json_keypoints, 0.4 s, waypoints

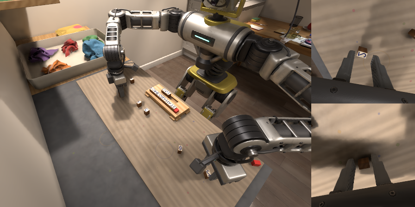R 445 -165 33, 0 0 -100, 21 98 0, 31. L 415 343 68, 0 0 -100, -45 -89 0, 31. Base. Camera 640 348 513, -43 -53 -73, -78 62 2
{"right": {"points": [444.7, -164.4, 153.0, 439.5, -189.5, 33.0, 450.2, -139.7, 33.0]}, "left": {"points": [415.8, 342.9, 187.6, 403.8, 319.7, 67.7, 427.1, 365.4, 67.5]}, "base": [0.0, 0.0, 0.000]}

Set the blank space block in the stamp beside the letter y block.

{"right": {"points": [444.7, -164.4, 156.6, 443.0, -174.3, 36.6, 447.0, -154.7, 36.6]}, "left": {"points": [415.8, 341.8, 188.3, 404.1, 319.0, 68.3, 427.2, 364.8, 68.3]}, "base": [-0.1, -0.1, 0.000]}
